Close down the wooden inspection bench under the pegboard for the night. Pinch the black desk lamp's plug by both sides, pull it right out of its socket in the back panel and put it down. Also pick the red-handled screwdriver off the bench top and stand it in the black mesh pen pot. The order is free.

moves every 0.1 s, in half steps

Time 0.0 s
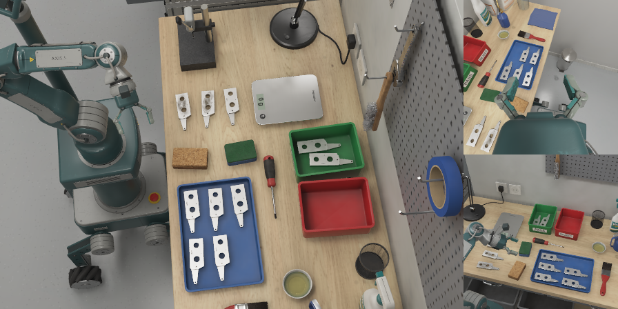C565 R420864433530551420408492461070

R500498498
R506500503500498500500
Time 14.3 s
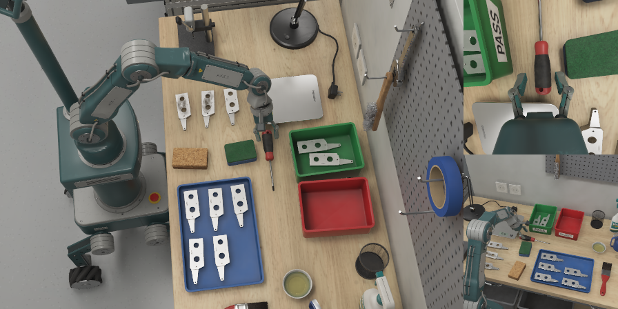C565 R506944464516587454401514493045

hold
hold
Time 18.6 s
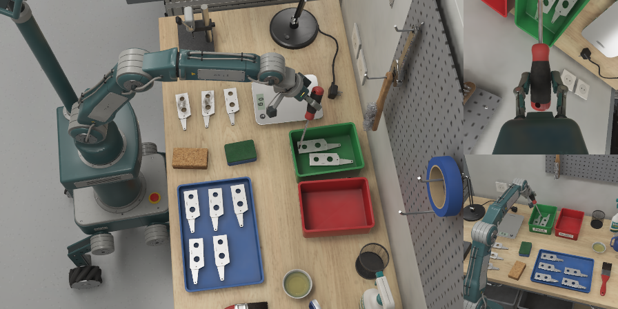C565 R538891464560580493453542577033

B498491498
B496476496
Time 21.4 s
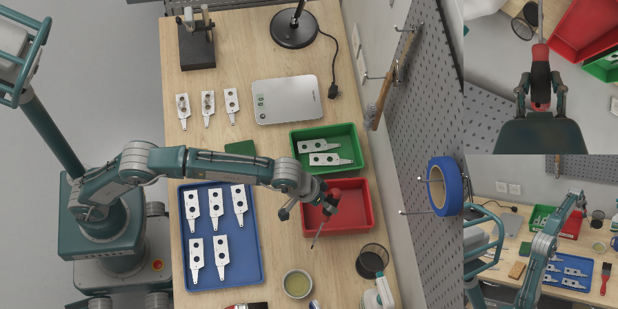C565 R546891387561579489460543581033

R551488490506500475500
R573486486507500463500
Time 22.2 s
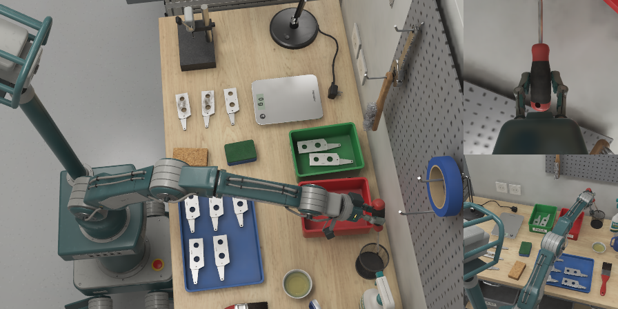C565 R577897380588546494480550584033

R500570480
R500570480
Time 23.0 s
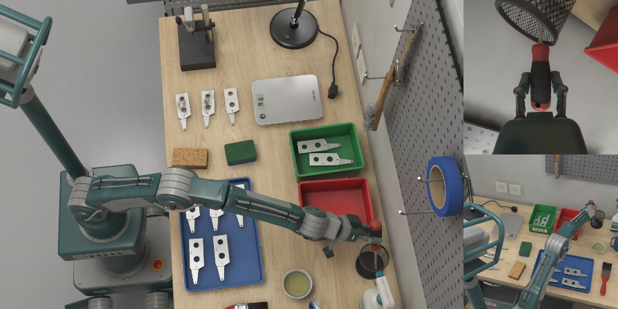C565 R577918374589546494480549585033

hold
hold
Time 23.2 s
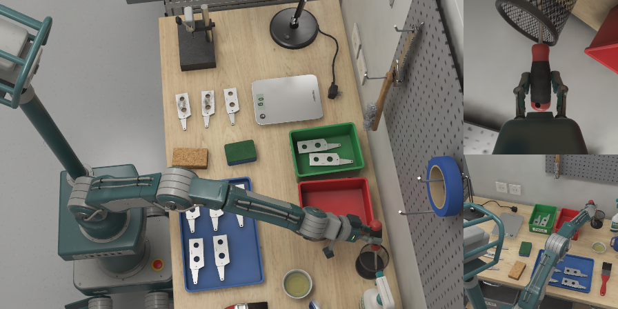C565 R577918374588546494480549585033

R498496500500500500519
hold
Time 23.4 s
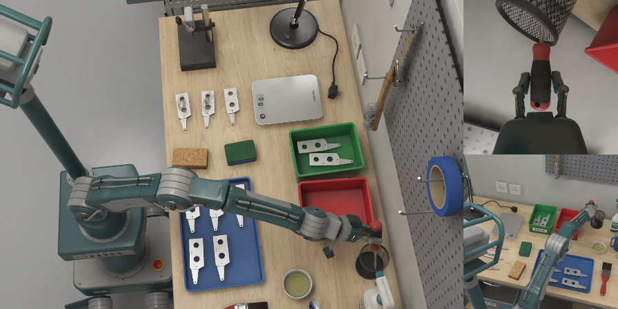C565 R577918374588546494480549585040

hold
hold
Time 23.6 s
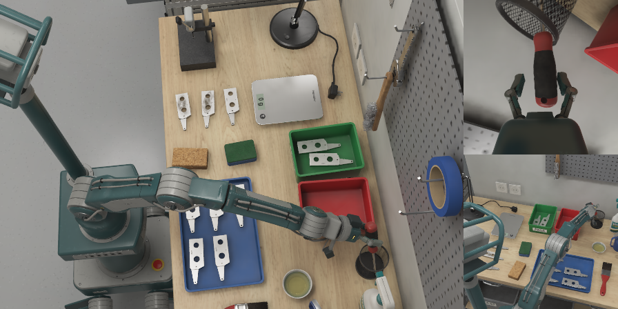C565 R577918374588546494480549585052

R496496500
R488492501
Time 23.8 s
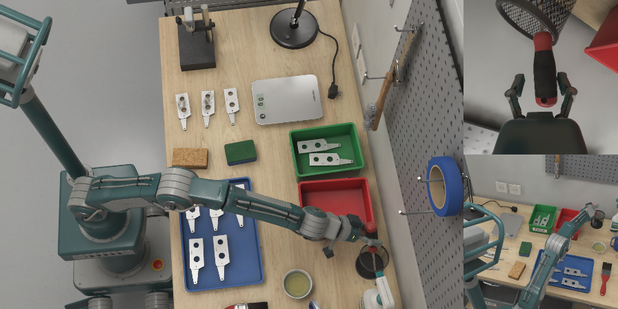C565 R577918374588546494480549585052

R478486502
R462476501500498498500
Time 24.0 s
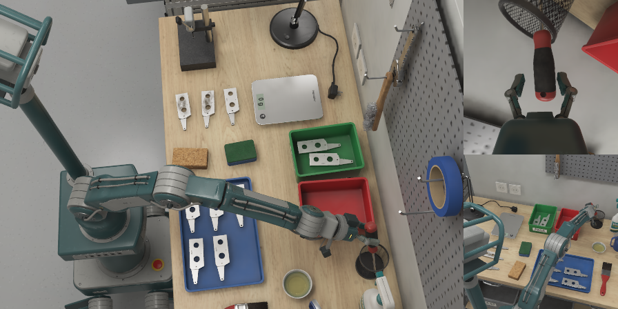C565 R574917374589546494480549585052

R448466502500498498518
R434454504
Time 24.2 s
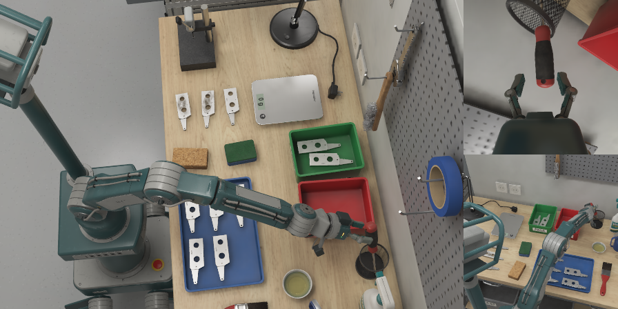C565 R568913374589546494480550585053

R428446504
R434444502
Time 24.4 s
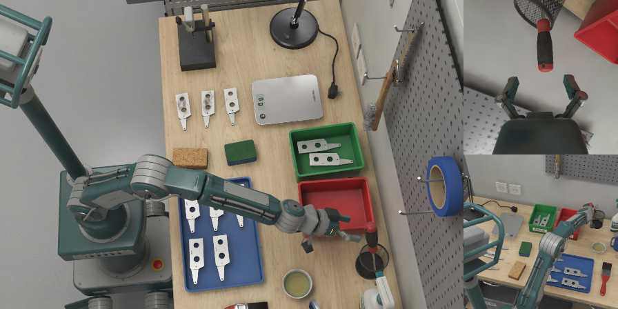C565 R560907375589545494480550585070

R444452501
R458466500
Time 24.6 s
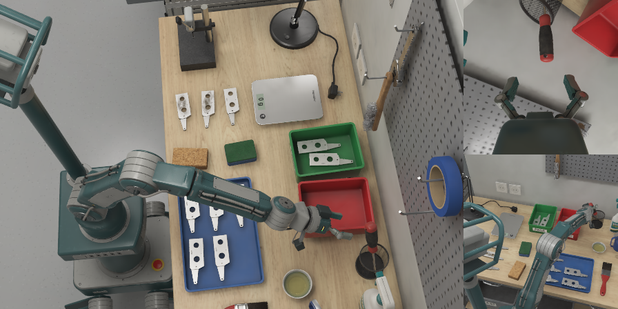C565 R555902375589546494480550585070

R474480500
R488490501
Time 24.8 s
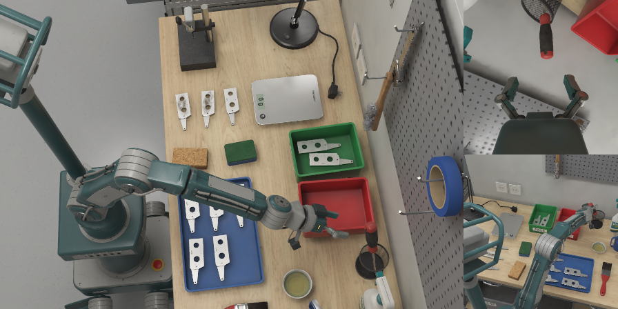C565 R553901375589546494480550585070

hold
hold
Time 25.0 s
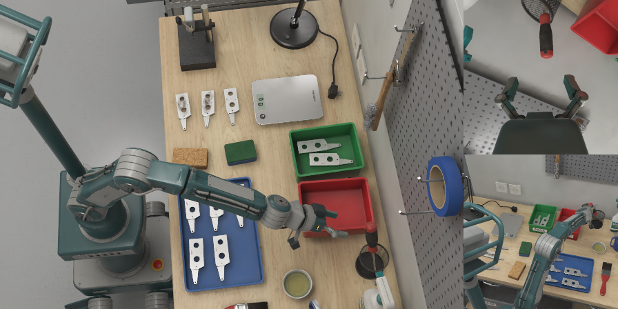C565 R553900375589546494480550585070

hold
hold
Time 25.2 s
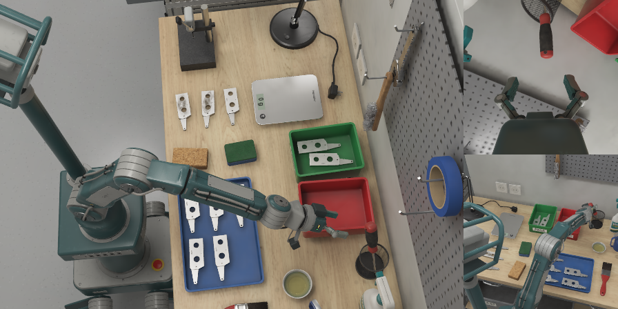C565 R553901375589546494480549585070

hold
hold
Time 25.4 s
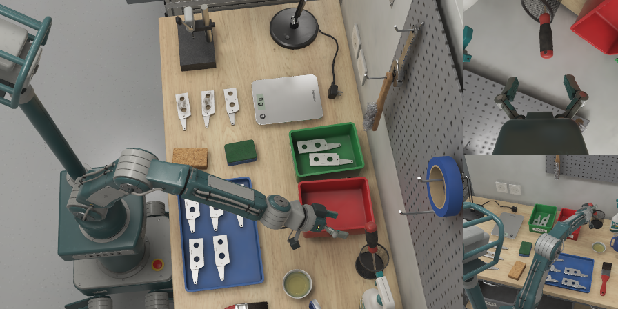C565 R553901375589546494480549585070

hold
hold
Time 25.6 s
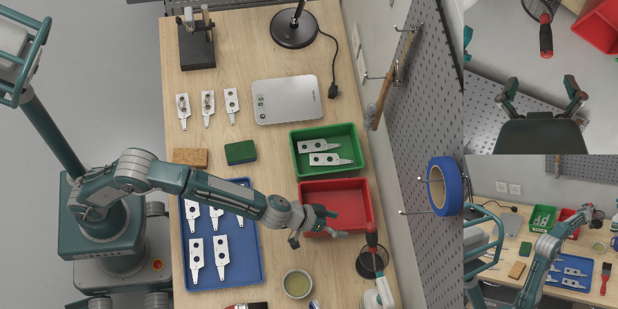C565 R553901375589546494480549585070

done
